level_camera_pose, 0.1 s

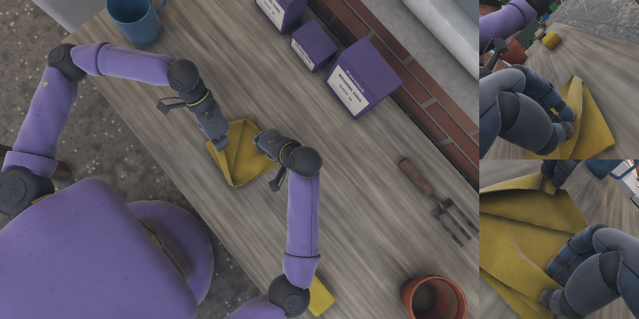R 65 1022 160, 5 100 -6, -64 7 77, 18, tips 17 22 106, 26 56 106, 7 56 106. L -66 979 183, 11 98 -14, -60 18 78, 0, tips 17 -33 104, 26 -46 105, 7 -46 105. Camera 1041, -1 99 13, 100 1 0
R516755290505600494436507577018t500500500i500500500m500500500 L484745296511598486440518578000t500500500i500500500m500500500

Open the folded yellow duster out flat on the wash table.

R516755290503600496436505577007t500508498i500495498m500497499 Lt500496499i500502498m500501500
